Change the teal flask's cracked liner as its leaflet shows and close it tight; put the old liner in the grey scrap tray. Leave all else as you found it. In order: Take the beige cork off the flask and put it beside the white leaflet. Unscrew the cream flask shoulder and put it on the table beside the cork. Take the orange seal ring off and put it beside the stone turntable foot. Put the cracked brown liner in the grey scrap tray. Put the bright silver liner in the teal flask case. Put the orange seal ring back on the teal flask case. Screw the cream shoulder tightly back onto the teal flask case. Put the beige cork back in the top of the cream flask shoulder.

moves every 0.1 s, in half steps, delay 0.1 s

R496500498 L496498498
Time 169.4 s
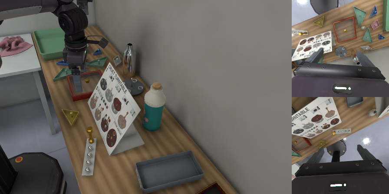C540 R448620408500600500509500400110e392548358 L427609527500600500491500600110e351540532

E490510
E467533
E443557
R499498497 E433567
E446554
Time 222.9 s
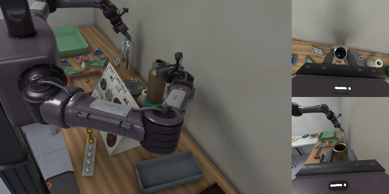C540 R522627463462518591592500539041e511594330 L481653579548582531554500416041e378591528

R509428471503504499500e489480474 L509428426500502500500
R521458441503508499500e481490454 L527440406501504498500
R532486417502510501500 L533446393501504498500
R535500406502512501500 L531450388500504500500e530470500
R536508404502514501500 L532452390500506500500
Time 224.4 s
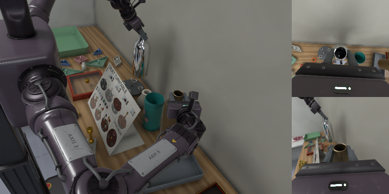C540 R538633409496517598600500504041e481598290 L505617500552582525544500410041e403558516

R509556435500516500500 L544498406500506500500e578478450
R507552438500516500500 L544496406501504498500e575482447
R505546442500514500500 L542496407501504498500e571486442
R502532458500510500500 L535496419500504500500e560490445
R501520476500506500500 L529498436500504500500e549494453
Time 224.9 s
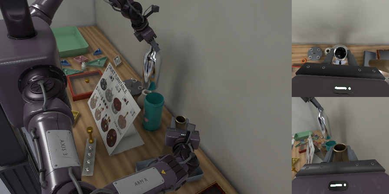C540 R541649391510517598599500490041e471600285 L519617473552582523540500408041e423551501

R497506492 L520498454
R496498500 L512498472
L502498488
hold
L495496502
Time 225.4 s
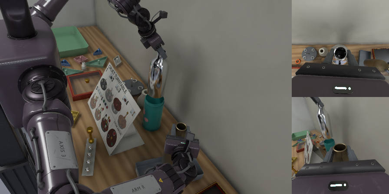C540 R542652387513517598599500487041e470600285 L525617461553582522539500408041e432550492

hold
hold
hold
R495496504 L495498502
L494498503
R494496503
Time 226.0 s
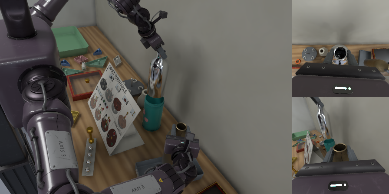C540 R542652387513517598599500487041e470600285 L525617461553582522539500408041e432550492

hold
hold
hold
R498498508495508502500 L495496502
R499498520487516502500
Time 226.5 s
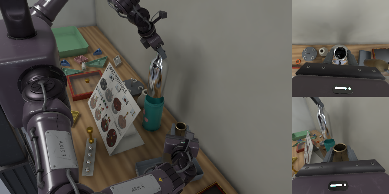C540 R542652388513517598599500487041e471600285 L525618461553582522539500408041e432550493

R500496530484520505500
R501498532480524508500
R501500532478526509500
R502500530478526509500
R505502530478526509500
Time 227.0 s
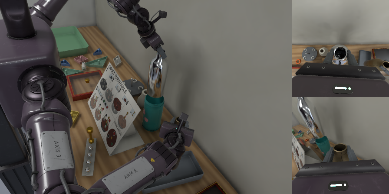C540 R543653395530535589594502467041e469600284 L524617461553582522539500408041e431550493

R509504527479526510500
R513506523480526512500
R518510518479526514500
R522512514479526514500
R523516512479526514500
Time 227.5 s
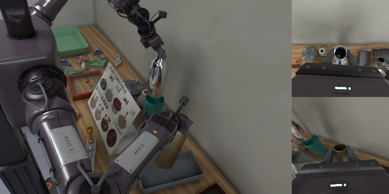C540 R548656402546559567581502442041e479598289 L525618461553582522539500408041e431550493

R524516510479526514500
R526516507481526515500e568476560
R521512504485522512500e555472555
R514508503488518510500e541482546
R504504502492510507500 L494496499
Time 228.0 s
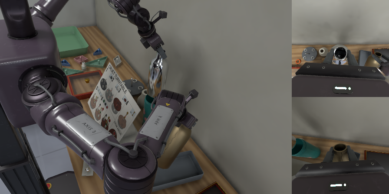C540 R555661404550573546567501425041e495593302 L525618462553582522539500408041e431550493

hold
hold
hold
R493504492497504501500
R488512480497512501500
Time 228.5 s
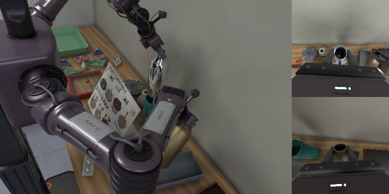C540 R556661404550576541563500423041e498592305 L524617461553582522539500408041e431550493

R479522467499520502500
R473530457498526504500
R476534456496526503500
R483536459496524503500
R493538469497522505500
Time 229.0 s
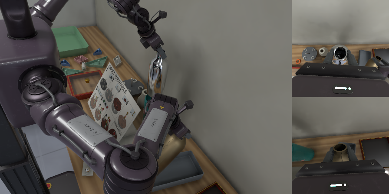C540 R551670394557577529545500411041e495595303 L524617461553582522539500408041e431550493

R504538479496518507500
R516536490494512511500
R525532495495510513500e531496536
R535528502493508517500e533494544
R539526507493504519500e536496552 Le504502500
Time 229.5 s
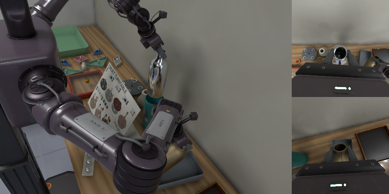C540 R556681390553583518532500405041e499596307 L525618461553582522539500408041e431550493

R538530509493502521500e536498557 Le499510497
R540528510493502521500e532504560 Le501508494
R536528512493502521500e531504566
R534534513491500522500e531508575 Le504500497
R532536512492500525500e529512583
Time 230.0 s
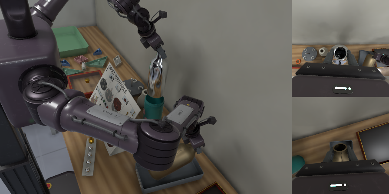C540 R567690392538592512530500404041e508596322 L525617461553582522539500408041e431549493

R526540511491500527500e525518587
R517542507491500527500e519526589 Le505504498
R507542504492500525500e511532587
R490546497493500521500e505530573 Le506494501
R477546492493500517500e500532556
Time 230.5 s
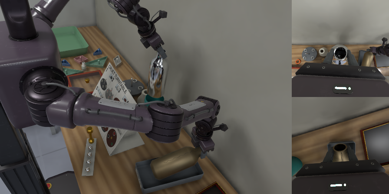C540 R574702395514599505530501405041e514601345 L525617461553582522539500408041e431550492

R475538492495500513500
R473538491494500511500
R479534493497500505500
R482532495499500502500
R487530495
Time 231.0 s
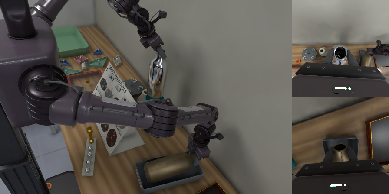C540 R568715393499600500530500405041e514609354 L524618461553582522539500408041e431549492

R490524497501500498500
R491518500
R495512502
R497506501
hold
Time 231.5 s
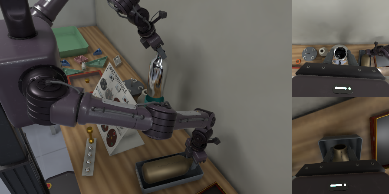C540 R567721392498600500530500405041e513613356 L525618461553582522539500408041e431549492

hold
hold
R496494500499500502500
hold
hold
hold
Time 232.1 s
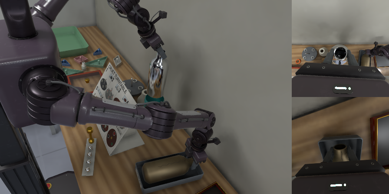C540 R567721392498600500530500405041e513613357 L525618461553582522539500408041e431549492

hold
R494496499500500500527
hold
hold
R494498499
hold
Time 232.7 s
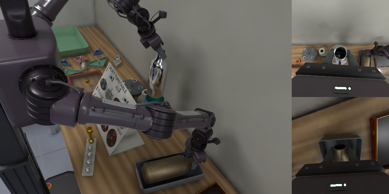C540 R567721392499600500530500405041e513613356 L525618461553582522539500408041e431549492

hold
hold
hold
R496494500501500498500
R497484501502500496500
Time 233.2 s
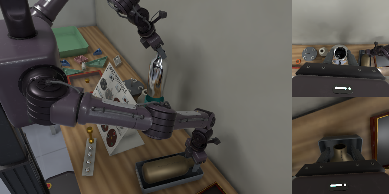C540 R567721392498600500530500405068e513613356 L525618461553582522539500408041e431549492

R497470501
R496450500
R496432498501500498540
R494426503502496496540
R492430507505488491540
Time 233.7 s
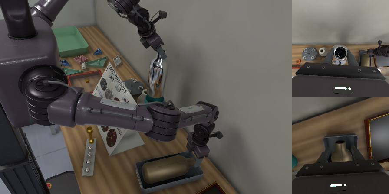C540 R567709392501600501530501405068e514607350 L525618461553582522539500408041e431549492

R488438514511478483540e496464444
R482444522516470477540e489466431
R476448528520462470532e482476421
R474452532524458467500e475486422
R473456535526456468500
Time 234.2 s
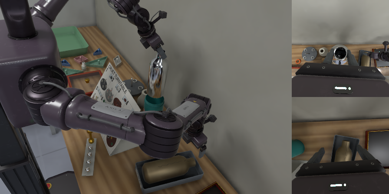C540 R563693398520596518556504417109e511597330 L525618461553582522539500408041e431550492

R472460542528456472500
R470464545529456475500
R467468546530456477500
R466472548533454481500
R463474549533454484500
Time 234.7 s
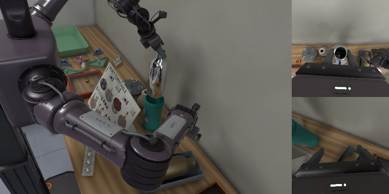C540 R555683410527580553586504450110e503598312 L525618461553582522539500408041e431549492

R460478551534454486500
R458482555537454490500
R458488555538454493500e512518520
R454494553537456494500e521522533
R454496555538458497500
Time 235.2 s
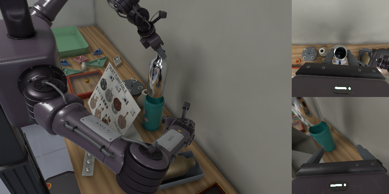C540 R545678424504554584600504493110e502602311 L524618461553582522539500408041e431549492

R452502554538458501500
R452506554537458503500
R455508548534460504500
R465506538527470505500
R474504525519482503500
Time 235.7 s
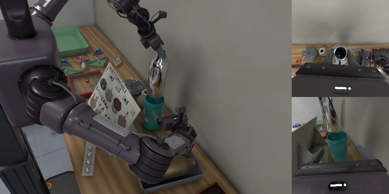C540 R533680439467523592594501533110e508614325 L525618461553582522539500408041e431550492

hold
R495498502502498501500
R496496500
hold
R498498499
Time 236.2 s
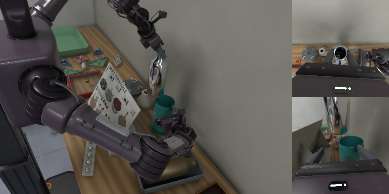C540 R531680441462517591592500539110e508620330 L524617461553582522539500408041e431549492

R500498491
R507498483
R516498481
R525500486
R533504501
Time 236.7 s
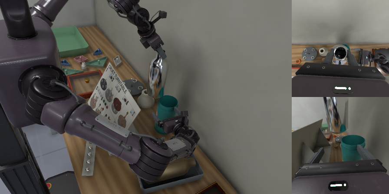C540 R534681437462517591592500539110e508619329 L524618461553582522539500408041e431550492

R536506514
R529506517
R522502514
R510500507
hold
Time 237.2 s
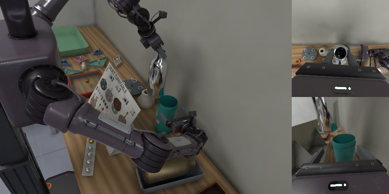C540 R543682440462517591592500539110e509623337 L525618462553582522539500408041e431550492

hold
hold
R501500507
R504504513
R503506520
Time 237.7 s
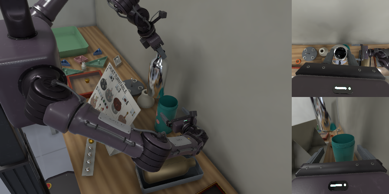C540 R544683441462517591592500539110e509624338 L524617461553582522539500408041e431549492

R501508523
R495514527
R487516529
R484516530
R484518530
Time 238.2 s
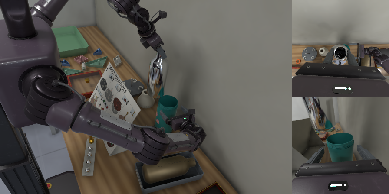C540 R544687448462517591592500539110e508627345 L525618461553582522539500408041e431549492

R483520532
R484520530
R483520527
R484518526
R489514521
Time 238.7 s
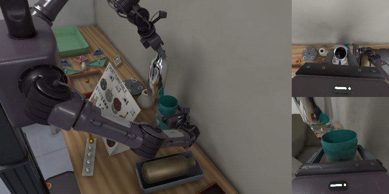C540 R540693456462517591592500539110e507632353 L525618461553582522539500408041e431549492

R490510515
R491504509
hold
hold
R498496499501500498460
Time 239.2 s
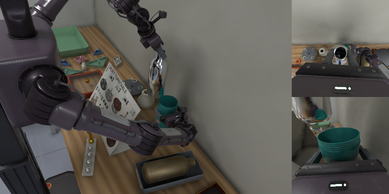C540 R539695459462517591592500539110e505634358 L524618461553582522539500408041e431549492

R498496499501500498460
R496498500500500500460
hold
R496496500500500500460
R496496498500500500490
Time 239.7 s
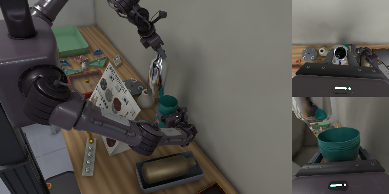C540 R539695459462517591592500539103e505635358 L524618461553582522539500408041e431549492

R496496498500500500490
R496496498500500500490
hold
hold
R496496500
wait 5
R496494498
hold
hold
hold
R496490500
